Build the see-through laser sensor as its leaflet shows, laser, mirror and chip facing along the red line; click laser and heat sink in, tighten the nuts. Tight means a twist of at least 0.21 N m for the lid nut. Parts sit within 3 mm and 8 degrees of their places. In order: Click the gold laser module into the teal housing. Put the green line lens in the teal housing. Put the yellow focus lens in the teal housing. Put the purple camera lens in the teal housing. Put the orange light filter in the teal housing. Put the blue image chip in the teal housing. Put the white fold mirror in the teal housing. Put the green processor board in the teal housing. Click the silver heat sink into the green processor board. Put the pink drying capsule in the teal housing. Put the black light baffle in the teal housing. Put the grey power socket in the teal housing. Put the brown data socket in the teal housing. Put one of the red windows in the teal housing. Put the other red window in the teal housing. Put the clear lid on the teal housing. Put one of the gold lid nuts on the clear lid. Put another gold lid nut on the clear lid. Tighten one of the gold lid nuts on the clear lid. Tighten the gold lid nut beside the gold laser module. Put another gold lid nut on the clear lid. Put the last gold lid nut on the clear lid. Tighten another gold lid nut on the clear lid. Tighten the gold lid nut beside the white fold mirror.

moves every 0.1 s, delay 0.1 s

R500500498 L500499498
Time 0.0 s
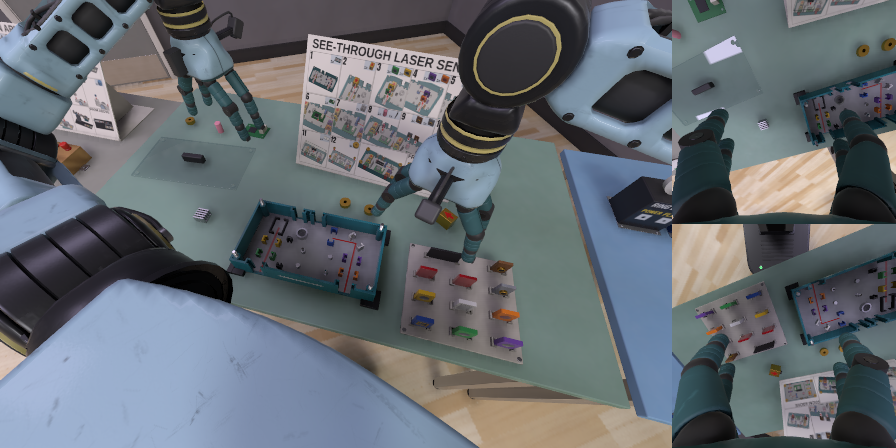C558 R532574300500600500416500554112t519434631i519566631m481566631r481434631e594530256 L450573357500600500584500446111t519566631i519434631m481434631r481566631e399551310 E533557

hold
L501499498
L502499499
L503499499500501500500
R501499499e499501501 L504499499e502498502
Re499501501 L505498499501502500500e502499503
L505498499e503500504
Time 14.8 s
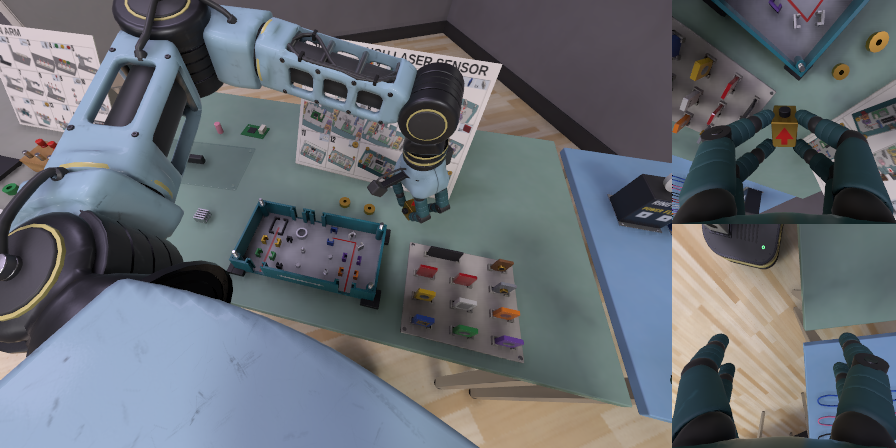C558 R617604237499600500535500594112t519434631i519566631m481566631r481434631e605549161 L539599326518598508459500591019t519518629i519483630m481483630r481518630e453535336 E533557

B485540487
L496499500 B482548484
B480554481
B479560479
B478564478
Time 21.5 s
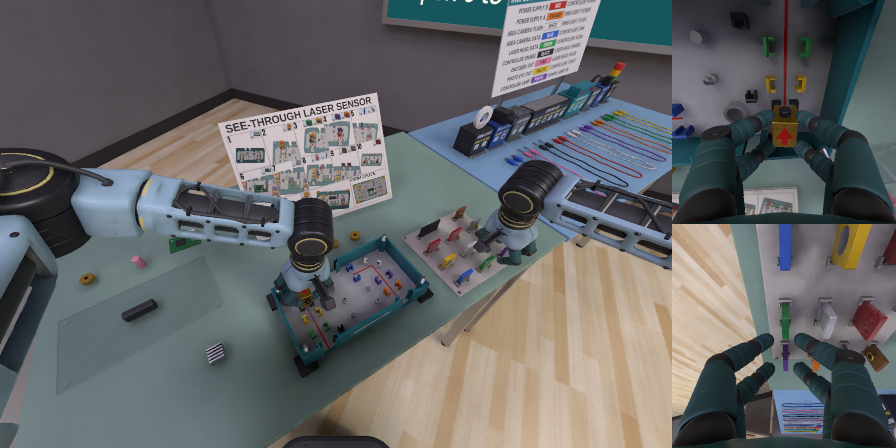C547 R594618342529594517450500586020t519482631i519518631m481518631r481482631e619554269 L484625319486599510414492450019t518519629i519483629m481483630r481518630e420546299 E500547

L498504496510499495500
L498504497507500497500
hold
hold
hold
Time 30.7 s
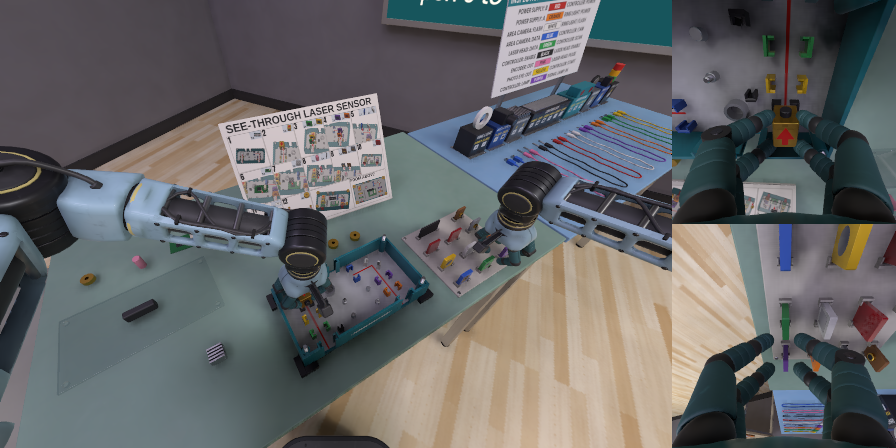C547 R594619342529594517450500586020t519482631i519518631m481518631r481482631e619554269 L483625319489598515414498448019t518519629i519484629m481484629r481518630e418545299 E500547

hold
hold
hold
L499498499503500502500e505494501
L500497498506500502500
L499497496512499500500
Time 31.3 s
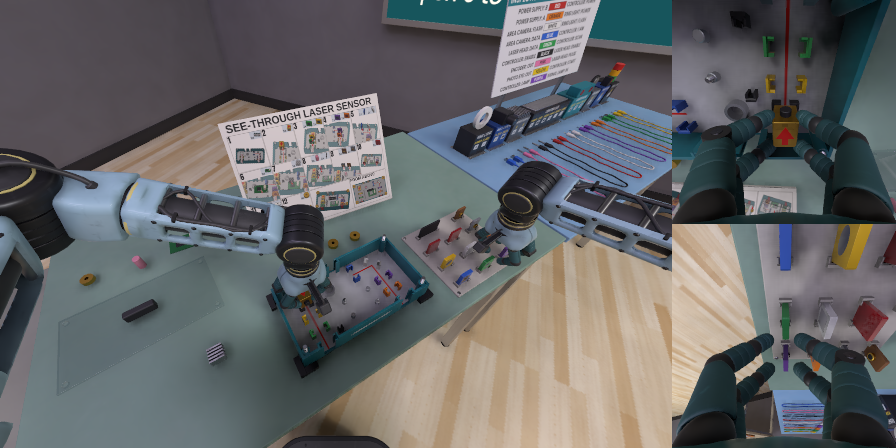C547 R594619342529594517450500586020t519482631i519518631m481518631r481482631e619554269 L483625319490599513414499449019t518519629i519484629m481484629r481518630e417545298 E500547

L498497495516499496500
L498499495513500495500
L498500496
L499501497
L499501497
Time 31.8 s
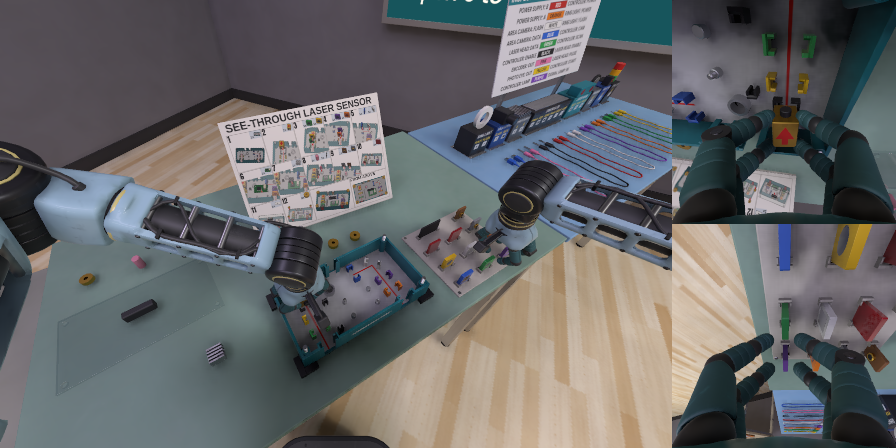C548 R594618342529594517450500586020t519482631i519518631m481518631r481482631e619554269 L483624318492596529415509449019t518519629i519483629m481483630r481518630e416542297 E500547

L499500497
L498500496
L499501498497500502500
L500502499494500503500
L501503501491500504500
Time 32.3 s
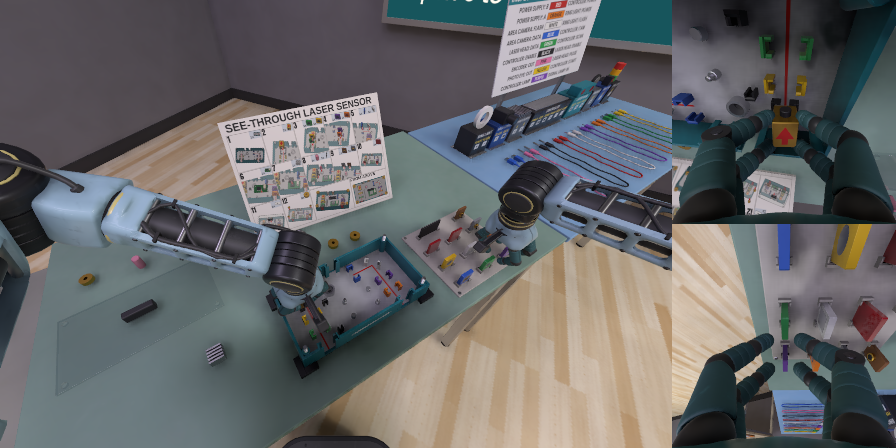C548 R594618341529594517450500586020t519482631i519518631m481518631r481482631e619554268 L483624317493595529414509449019t518519629i519483630m481483630r481518630e416542297 E500547

L501504501489500504500
L501504501
L500503499495500502500
hold
hold
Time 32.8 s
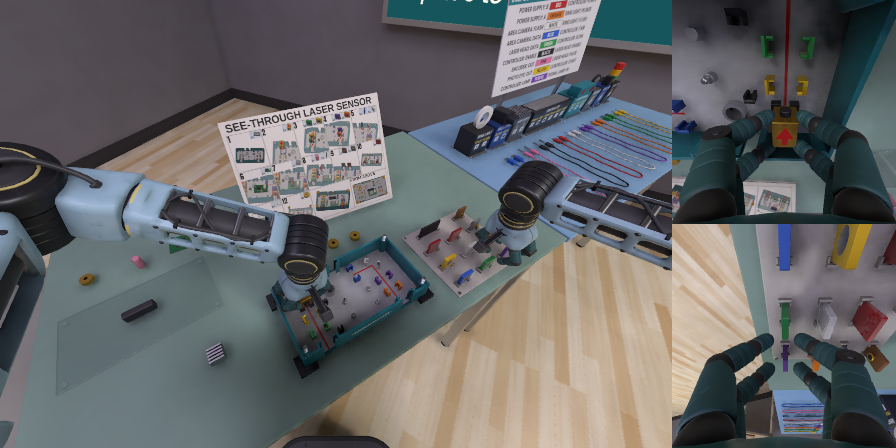C548 R594618341529594517450500586020t519482631i519518631m481518631r481482631e619554268 L483625318488598518414499448019t518519629i519483630m481483630r481518630e419544298 E500547

hold
L499503498
L499505498
L499507498
L499508499
L499509499
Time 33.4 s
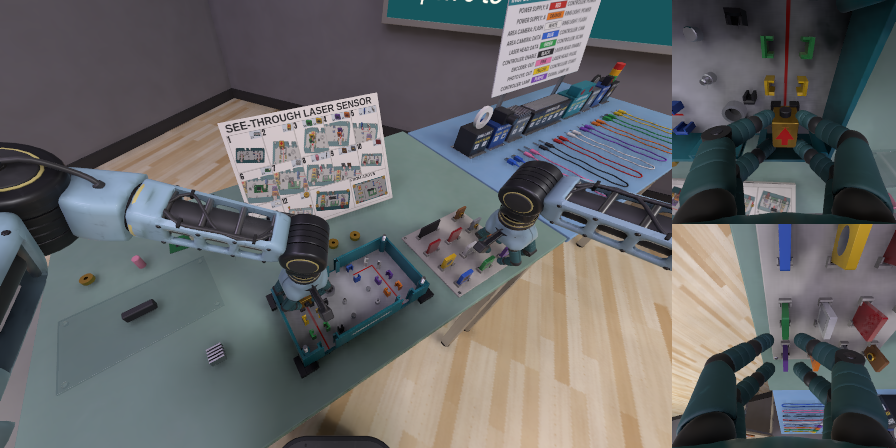C548 R594618342529594517450500586020t519482631i519518631m481518631r481482631e619554269 L483626318488598518414499448019t518519629i519483630m481483630r481518629e419544299 E500547

L499509499
L500507499
L500502498
L500500498
L500498498
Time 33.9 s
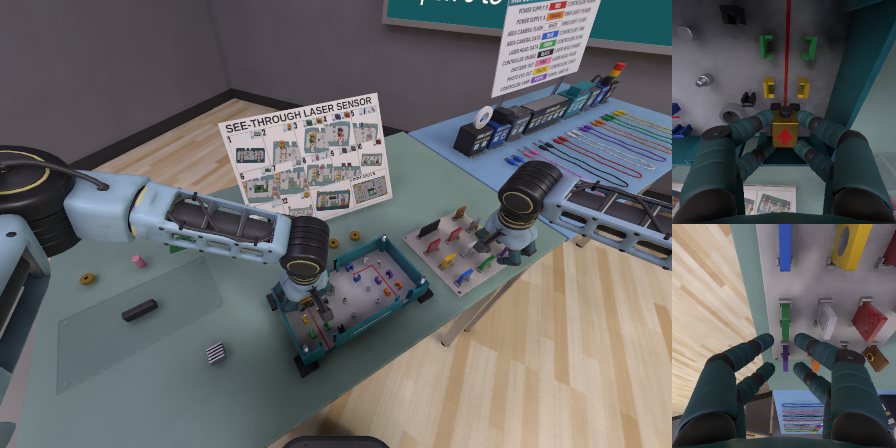C547 R594618342529594517450500586020t519482631i519518631m481518631r481482631e619554269 L483627318488598518414499448019t518519629i519483629m481483630r481518629e420545299 E500547

hold
hold
hold
R499505499 L500499499t500491497i500515494m500515494r500483493
R498512499t500505500i500494500m500494500r500506500 Lt500501500i500501500m500501500r500501500
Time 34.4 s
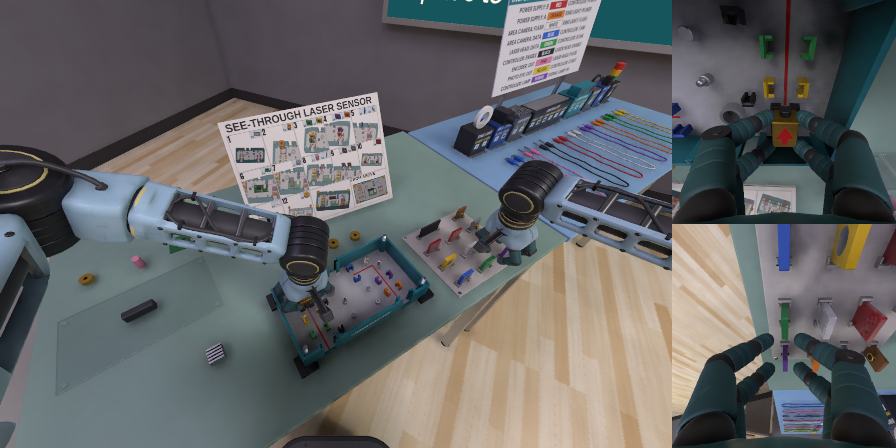C548 R594618341529594517450500586020t519482631i519518631m481518631r481482631e619554268 L483627318488598518414499448020t518519629i519483630m481483630r481518630e420545298 E500547

R498515499 L500500498t500502500i500498500m500498500r500502500
R498514499t500505500i500494500m500494500r500506500 L499499498t500502500i500498500m500498500
Rt500505500i500494500m500494500r500506500 L499492497e499493499
Rt500505500i500494500m500494500r500506500 L499484498
Rt500505500i500494500m500494500r500506500 L500478498t500499500
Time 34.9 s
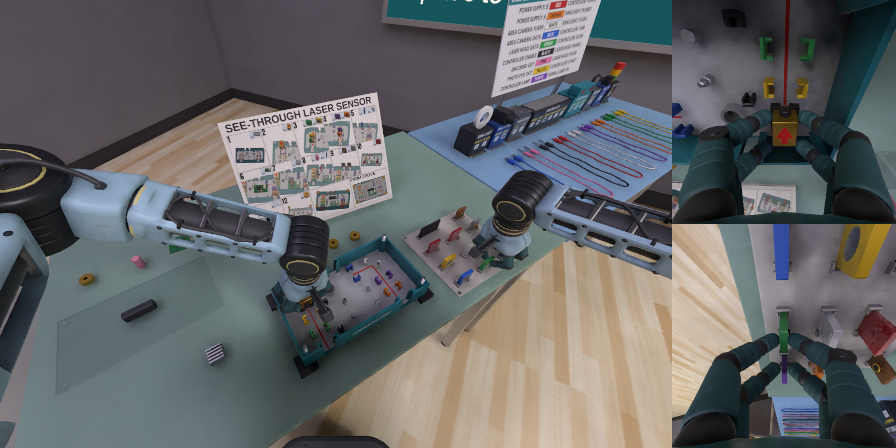C548 R594623342529594517450500586006t519489631i519511631m481511631r481489631e618556269 L483626318488598518414499448025t518522630i519480630m481480630r481521630e419544298 E500547

Rt500500499i500499500m500494500r500506500 L500478498
Rt500506497i500491495m500493496r500507496 L499484499i500498500m500498500r500501500
Rt500511495i500483491m500486492r500513492 L499491499t500501501i500497501m500497501r500502501
R499496499t500515493i500478488m500481488r500519488 Lt500502501i500496501m500496501r500503501
R499492499 Lt500502501
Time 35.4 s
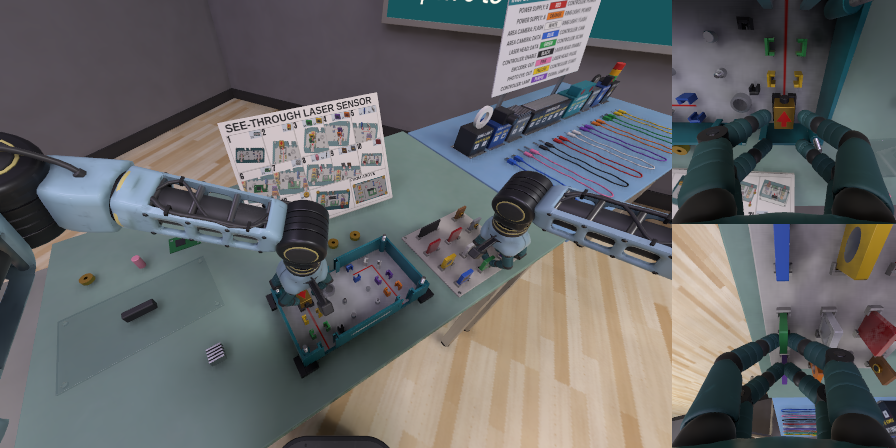C548 R594623342529594517450500586002t519490631i519509631m481505630r481494630e618556269 L483619318488598518414499448027t518522630i519479630m481478630r481522630e418540298 E500547

Rr500518490 Lt500502501r500502501
Rm500483490
Lt500501500i500499500m500499500
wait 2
R496484498 L496486501501500499500t500497499i500503499m500504499r500496499
R490470495 L490472505t500493498i500510497m500511497r500489497
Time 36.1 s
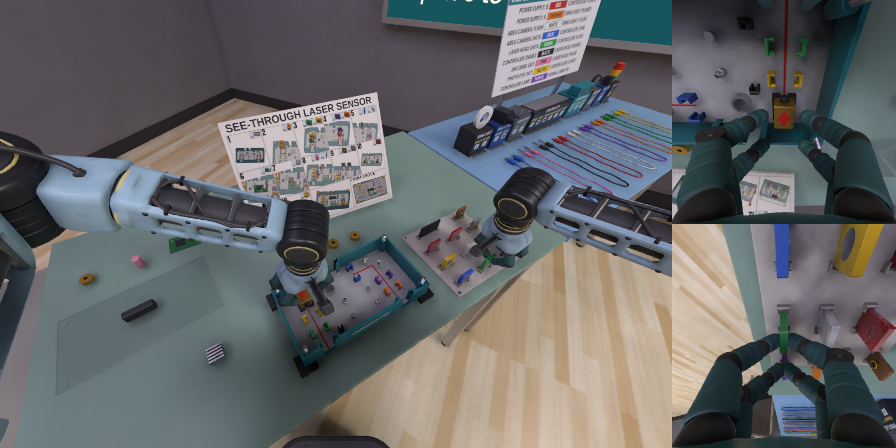C548 R593622342529594517450500586002t519491631i519509631m481505630r481495630e619555269 L483619317488598518414498448032t518524631i519476631m481476631r481524631e418540298 E500547

R475460489 L476464514t500497499i500504499m500504499r500495498
R460460483 L462466524t500494499i500510498m500510498r500489497
R446466478e490489516 L449476532500500499500t500502502i500496502m500496502r500505502e463493478
R438474475 L442485537m500495502r500506502e463498477
R434482474499499500500 L439494539500501500500t500504501e467502478
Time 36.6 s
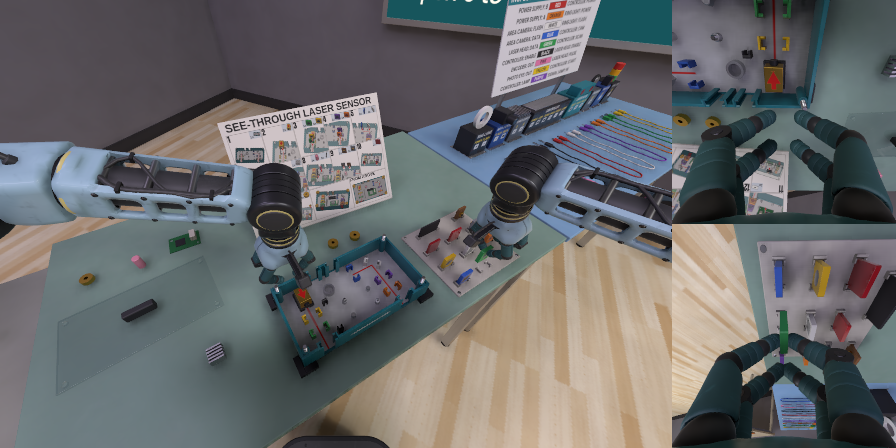C547 R585610339529594518450499586002t519491631i519509631m481505630r481495630e617552271 L475608323489598518414500449017t518518629i519484629m481485629r481515629e408536292 E500547

R432488472 L439499540
R431492471 L439504540
R430495471 L438507540
R430498471 L438510540
R430500471e453494537 L439511540500501500500
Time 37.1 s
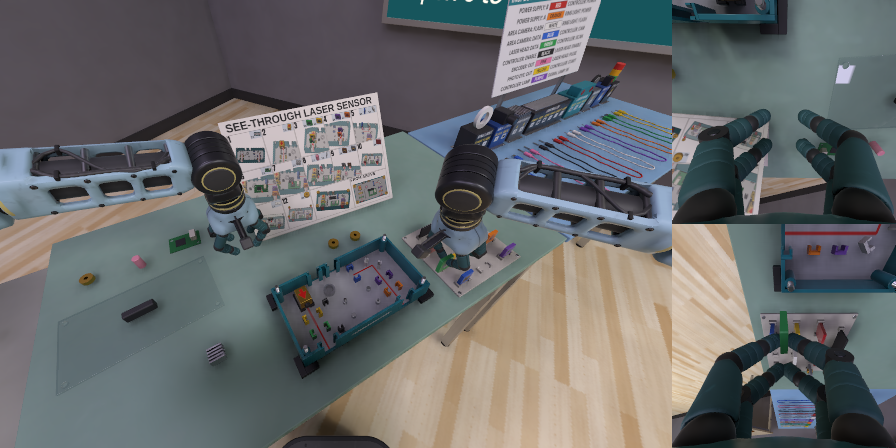C548 R556603327529594518449500586002t519491631i519509631m481505630r481495630e608550283 L449607341490598518414500449027t518522631i519478631m481479631r481522631e396539284 E500547

R430501471e448487535 L439513539
R430503471e443479532 L440515539
R431506471499500501500e439485528 L441518538
R432509471e436494524 L443520537
R433513471499499502500e437505519 L449522533
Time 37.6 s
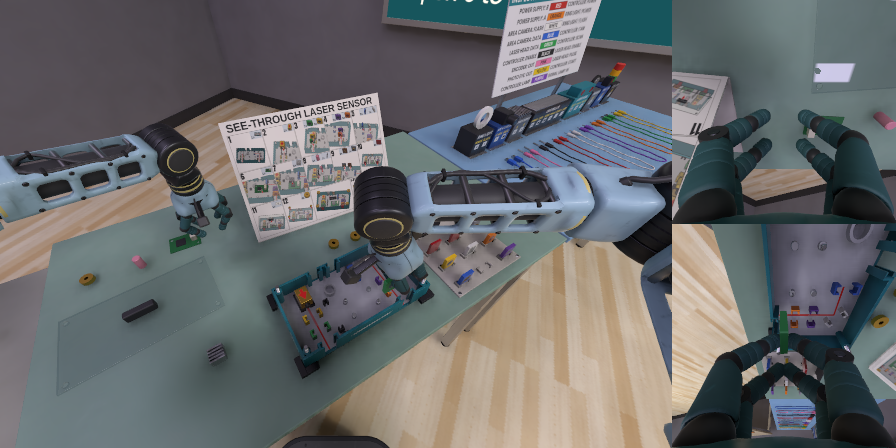C548 R530604317529594517449500586002t519491631i519509631m481505630r481495630e587545297 L427612356491598517413500450027t518522631i519478631m481479631r481522631e393544282 E500547

R435516472e437510514 L457523529
R442521474e443514509 L469524521
R452524478e450515504 L479522515
R466527484501500502500e465515501 L489515508e508509507
R479528489 L496509503
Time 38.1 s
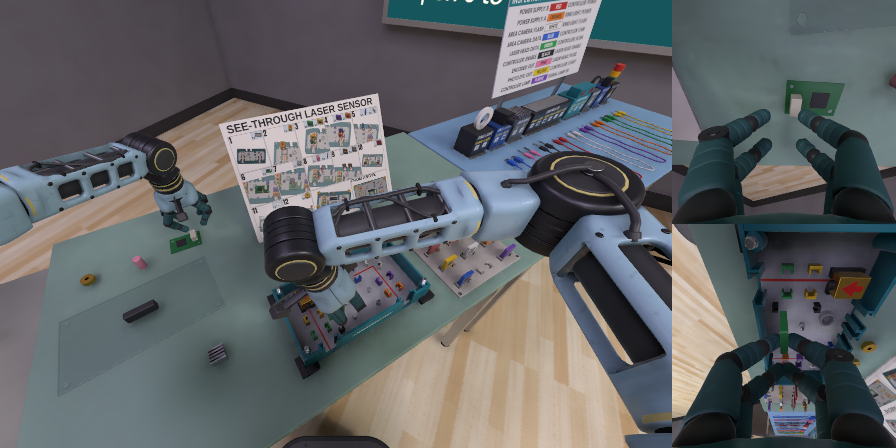C548 R503611305529594517448501585002t519491631i519509631m481505630r481495630e563549302 L407623369491598517413501450028t518522631i519478631m481479631r481522631e398550286 E500547

R490519494 L500502501501501501500
L502500499
hold
hold
hold
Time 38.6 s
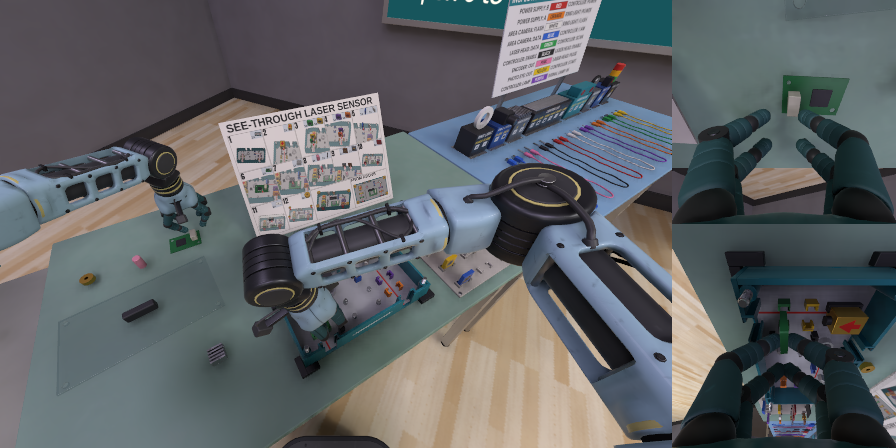C548 R497618303528594518448499586002t519491631i519509631m481505630r481495630e556552303 L406625370490598518413500451028t518522631i519478631m481479631r481522631e398550287 E500547

hold
R501500499
L502499499
R503501499 L503499498
hold
L503498498
L502498499
hold
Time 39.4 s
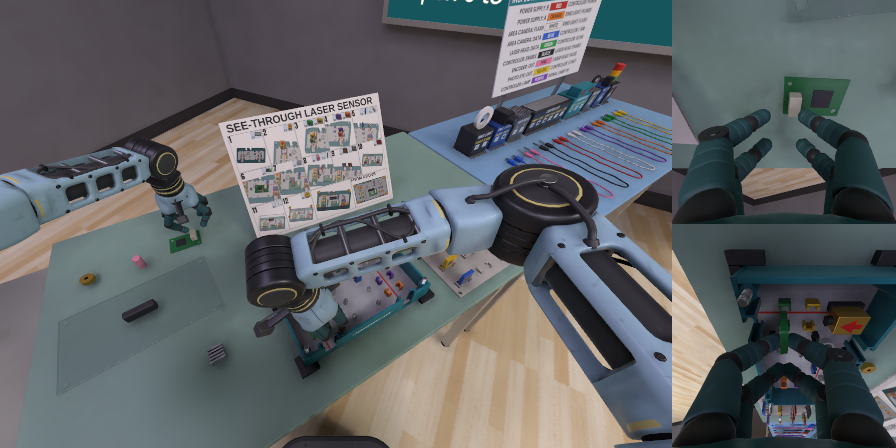C548 R497618303527595518448499586002t519491631i519509631m481505630r481495630e557552303 L406625370490598518413500451028t518522631i519478631m481479631r481522631e398550287 E500547

L501499499
hold
R500501499501500501500
R499502499502500501500
R500505499t500513494i500478488
R500507499
R501507499
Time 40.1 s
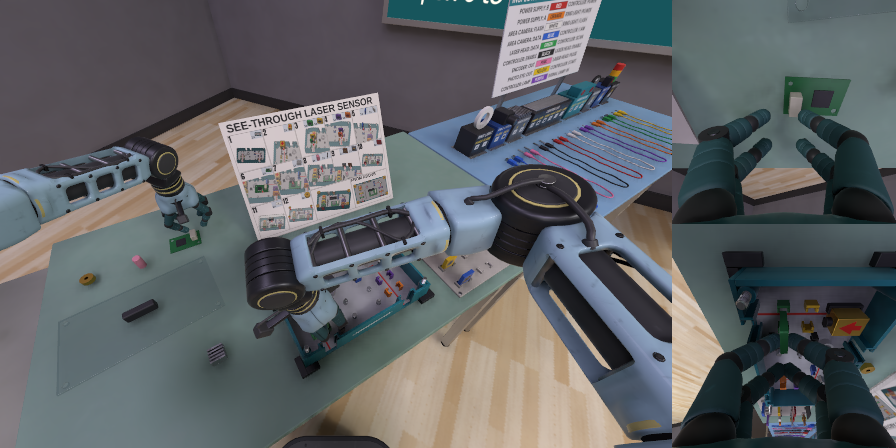C548 R497619303527595519448498585002t519491631i519509631m481505630r481495630e557553303 L406625370490598518413500451028t518522631i519478631m481479631r481522631e398550287 E500547

hold
hold
hold
R501503499
R501507499
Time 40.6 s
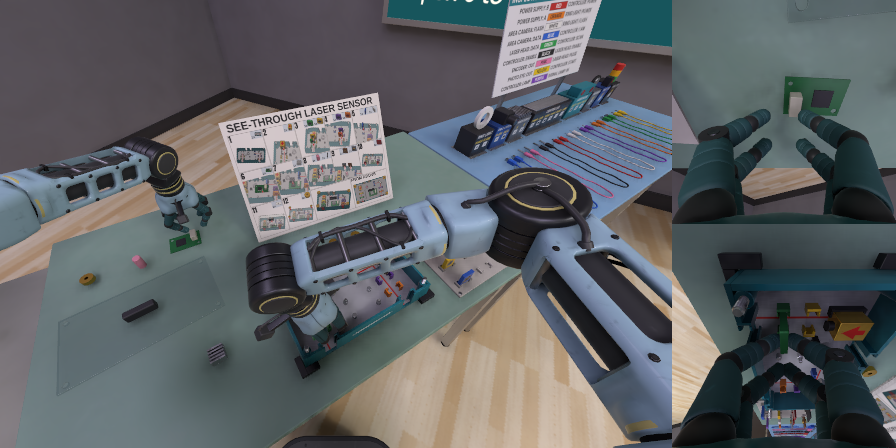C548 R497621303527595519448497585002t519491631i519509631m481505630r481495630e557554303 L406625370490598518413500451028t518522631i519478631m481479631r481522631e398550287 E500547

R501508499
R501507499t500510496i500483492m500487493r500513493
R501503499t500503499i500494498m500495498r500505498
Rt500499500i500501500m500501500r500499500
R501499499t500497500i500503500m500503500r500497500
